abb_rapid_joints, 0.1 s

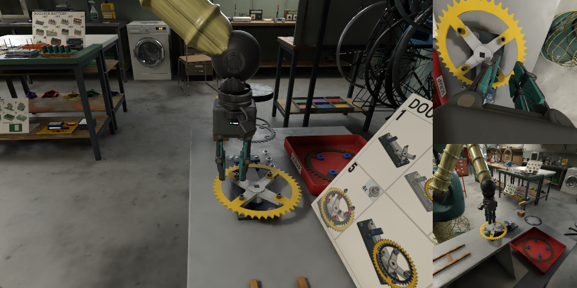R joints 152 -12 -45 124 38 -50 -96, 516 -478 978, 0 0 -100, -50 87 0, 30. Torso joints 507. Base. Camera 75 -714 1312, 74 47 -48, 53 -85 0
MoveAbsJ [151.7,-12.5,-45.4,123.7,38.0,-50.0,-95.5], vmax, fine, tool0;
g_MoveTo 30.1;
Set_torso [506.7];
Set_base [0.0,0.0,0.0];

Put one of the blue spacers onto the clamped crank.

MoveAbsJ [145.6,-10.9,-48.0,115.1,40.3,-54.2,-86.1], vmax, fine, tool0;
Set_base [-0.1,0.0,0.0];
